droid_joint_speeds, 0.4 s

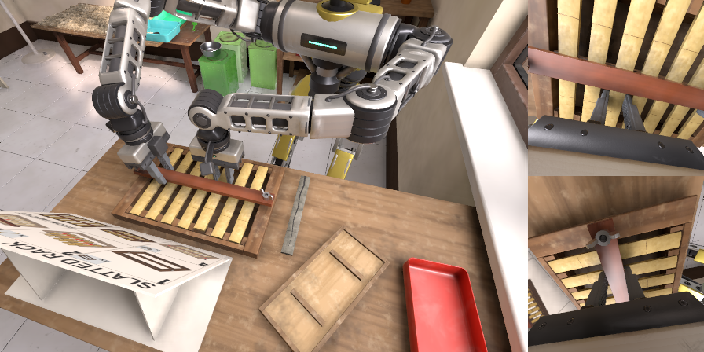R joints -61 147 41 80 -48 63 101, 516 -228 54, -3 16 -99, -97 -23 0, 29. L joints 92 -6 -94 66 -86 87 -94, 447 -99 41, -1 0 -100, 23 -97 0, 25. Torso joints 284. Base. Camera 754 202 553, -54 -32 -77, -49 87 -2

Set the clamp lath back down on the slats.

[0.00, 0.00, 0.00, 0.00, 0.00, 0.00, 0.00, 1.00, 0.00, 0.00, 0.00, -0.01, 0.00, 0.00, -0.01, 0.83, 0.000, 0.000, 0.000, 0.000]
